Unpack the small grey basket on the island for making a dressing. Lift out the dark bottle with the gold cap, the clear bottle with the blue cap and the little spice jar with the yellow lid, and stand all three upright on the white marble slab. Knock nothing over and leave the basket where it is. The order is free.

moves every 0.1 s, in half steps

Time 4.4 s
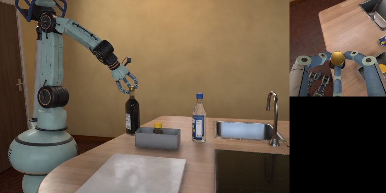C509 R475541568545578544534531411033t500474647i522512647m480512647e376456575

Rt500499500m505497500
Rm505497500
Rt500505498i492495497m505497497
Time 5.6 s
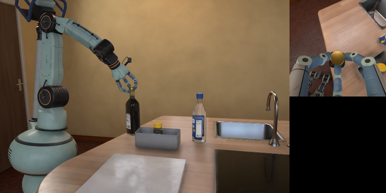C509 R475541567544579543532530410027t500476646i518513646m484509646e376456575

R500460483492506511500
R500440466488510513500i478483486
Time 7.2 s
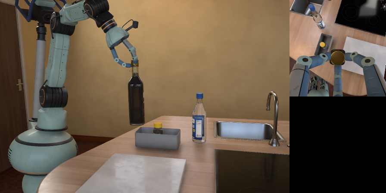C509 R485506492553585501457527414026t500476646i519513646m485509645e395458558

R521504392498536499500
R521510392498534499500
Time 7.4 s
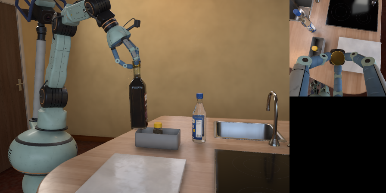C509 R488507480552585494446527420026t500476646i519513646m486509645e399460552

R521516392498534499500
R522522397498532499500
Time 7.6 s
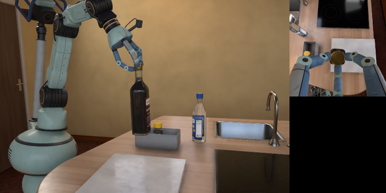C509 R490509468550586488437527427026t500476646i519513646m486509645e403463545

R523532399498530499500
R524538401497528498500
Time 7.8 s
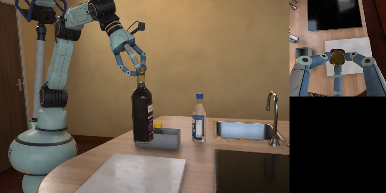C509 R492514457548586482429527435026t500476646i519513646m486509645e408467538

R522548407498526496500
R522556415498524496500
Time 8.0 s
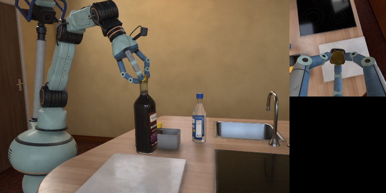C509 R495519447547585478424527441026t500476646i519513646m486509645e411471531

R521562426498520499500t500519491i479479485m519491489
R519566442498516499500
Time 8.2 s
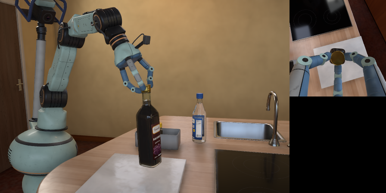C509 R497527439545586475420527447026t500476646i519512646m486509645e415476525

R512554467498510499500
R506534485
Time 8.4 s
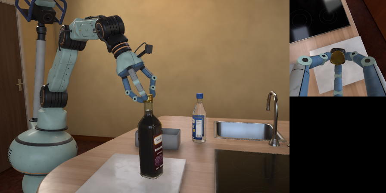C509 R498532436544585473418527449026t500476646i519512647m487509645e417479522

R502514497497502498500m517490490
R499502502
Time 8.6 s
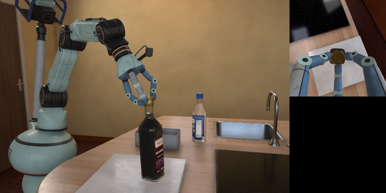C509 R498534436545585472418527450026t500476646i519512647m487509645e418479522

hold
hold
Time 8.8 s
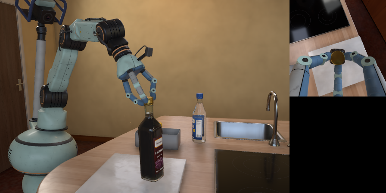C509 R498534436545585472418527450026t500476646i519512647m487509645e417479522

hold
hold
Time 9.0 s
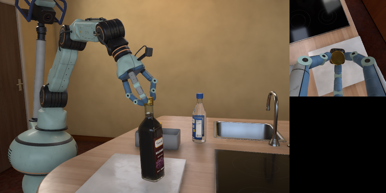C509 R498534436545585472418527450026t500476646i519512647m487509645e417479522

Ri479478484m516491491
hold
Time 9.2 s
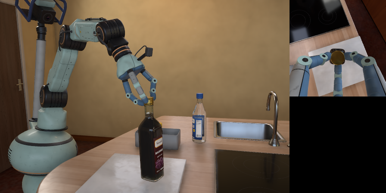C509 R498534436545585472418527450026t500476646i520512647m487509645e417479522

hold
R499498502
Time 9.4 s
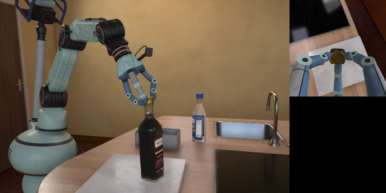C509 R498534436545585472418527450026t500476646i520512647m487509645e417479522

R499502502
R499504502
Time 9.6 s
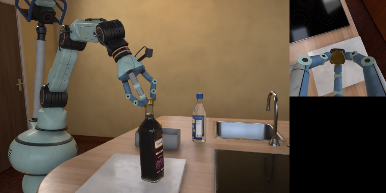C509 R498535436545585472418527450026t500476646i520512647m487509645e417479522

R499506502
R499506502
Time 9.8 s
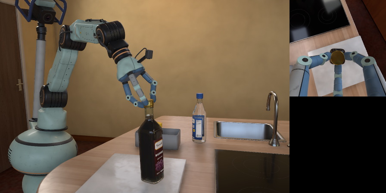C509 R498536436545585472418527450026t500476646i520512647m487509645e417479522

R499506502
R497506500
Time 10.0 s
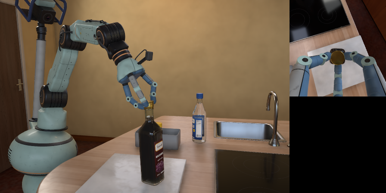C509 R498537436545585472418527450026t500476646i520512647m487508645e418479522

R497506500
R499508502t500520490i478479483m514491492
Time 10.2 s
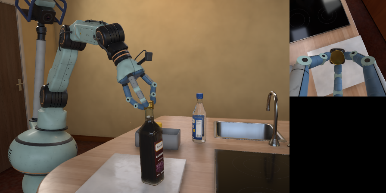C509 R498537436545585472418527450026t500475646i521511647m488508645e417479523

R500496500
hold
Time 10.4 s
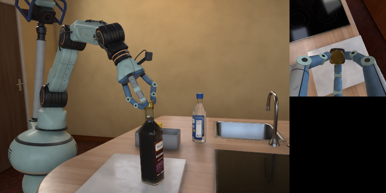C509 R498537436545585472418527450026t500475646i520510647m487508645e417479523

hold
hold
Ri477480483m513492493
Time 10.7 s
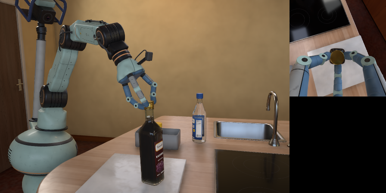C509 R498537436545585472418527450026t500475646i520510647m487508645e418479522

hold
R500500500t500515494i482487489m509494495
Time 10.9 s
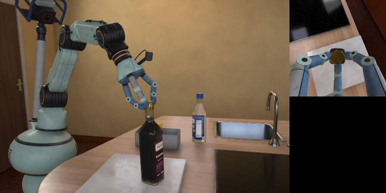C509 R498537436545585472418527450026t500475646i520511647m487508645e418479522

Rt500504499i495495498m503498499
Rt500499500i501500500m499501500
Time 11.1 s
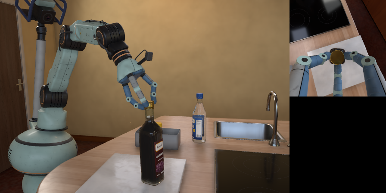C509 R498537436545585472418527450028t500474647i521511647m486508646e418479522

Rt500497500i503501500m497502500
Rt500495500i505502500m495503500
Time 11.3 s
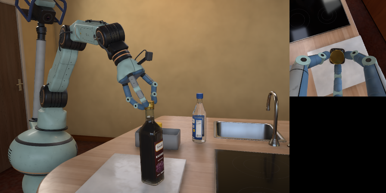C509 R498537436545585472418527450032t500472647i523512647m485509645e418479522

Rt500482500i516509499m478512501
Rt500477499i518511499m476514501
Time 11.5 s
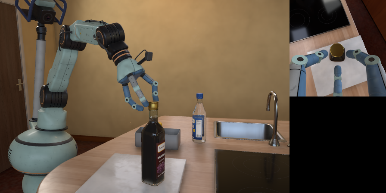C509 R498537436545585472418527450054t500461647i531517647m474515647e417479522

Rt500487499i513509499
Rt500497500
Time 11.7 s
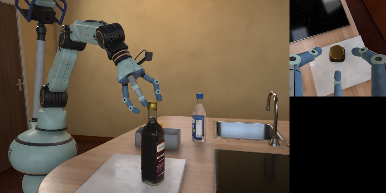C509 R498537436545585472418527450076t500452646i539522646m462522647e417479522

hold
hold
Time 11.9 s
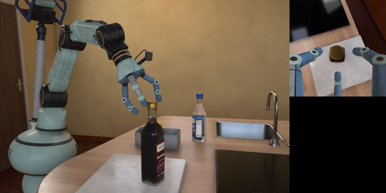C509 R498537436545585472418527450077t500453647i540523646m460523647e417479522

hold
hold
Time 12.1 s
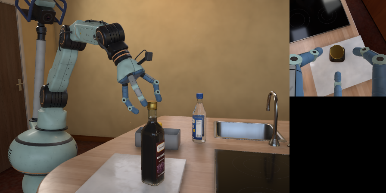C509 R498537436545585472418527450077t500453647i540523646m460523647e417479522

hold
hold
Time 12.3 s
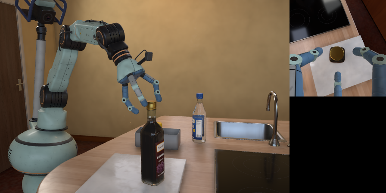C509 R498537436545585472418527450077t500453647i540523646m460523647e417479522

hold
R494488505502500501500
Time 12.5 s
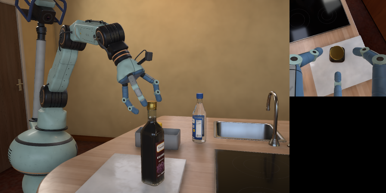C509 R498537436545585472418527450077t500453647i540523646m460523647e417479522

R488472513502498501500
R486452537500496500500
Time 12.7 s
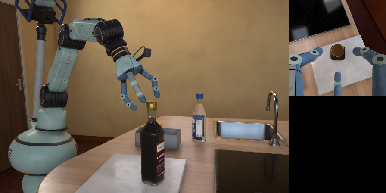C509 R497534437545585473418527449077t500453647i540523646m460523647e416477524

R487440560498494499500
R499444580498494499500
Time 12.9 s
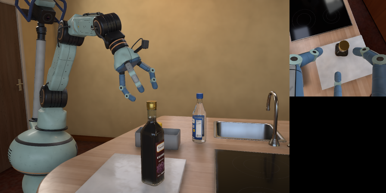C509 R496528443546585473419527447077t500453647i540523646m460523647e414473529

R513454593500492497500
R525466599498490496500
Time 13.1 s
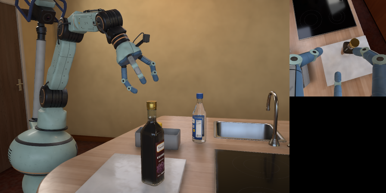C509 R497522456548584474422528444077t500453647i540523646m460523647e411469536

R531476601498490496500
R536484602498488496500
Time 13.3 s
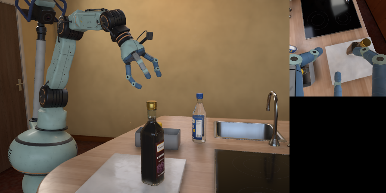C509 R501519467551582474424528441077t500453647i540523646m460523647e409466543

R541490601499488494500
R543496597499488494500
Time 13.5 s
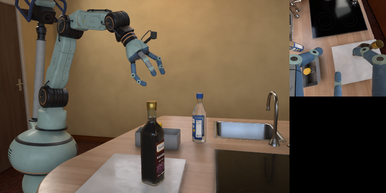C509 R505519478553581476428529437077t500453647i540523646m460523647e407464549

R547500600499486494500
R549502599499486494500
